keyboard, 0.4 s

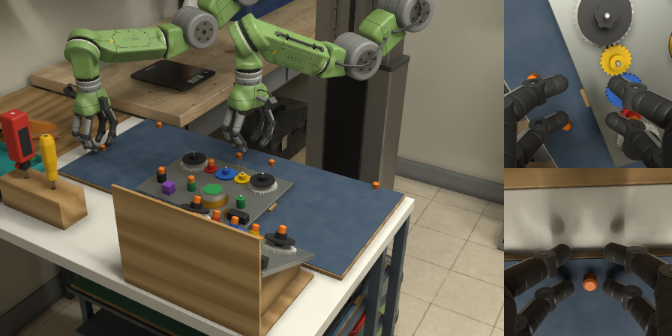R -402 764 1449, 0 100 0, 54 0 84, 27, tips 18 -21 147, 18 21 147, -18 21 146, -18 -21 146. L -12 693 1311, -1 100 -4, -80 -3 -60, 34, tips 19 25 147, 18 -25 146, -18 -26 146, -18 25 146. Base. Camera 793, 0 50 86, 100 1 0

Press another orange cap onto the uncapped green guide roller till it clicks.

L> d37 f12 w20 i1 q15 x1
